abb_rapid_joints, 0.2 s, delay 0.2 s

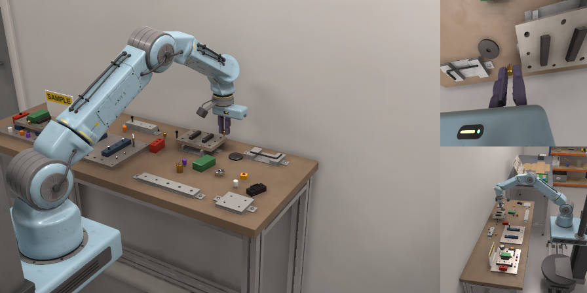R joints 13 51 7 69 -26 71 -24, 689 -107 80, -1 0 -100, 1 100 0, 10. Torso joints 529. Base. Camera -610 -850 743, 78 45 -43, 50 -87 0
MoveAbsJ [13.4,51.5,7.4,69.3,-26.4,70.5,-24.0], vmax, fine, tool0;
g_MoveTo 10.1;
Set_torso [528.8];
Set_base [0.0,0.0,0.0];

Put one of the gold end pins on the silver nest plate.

MoveAbsJ [6.7,55.7,6.7,61.0,-27.4,75.4,-20.4], vmax, fine, tool0;
g_MoveTo 0.4;
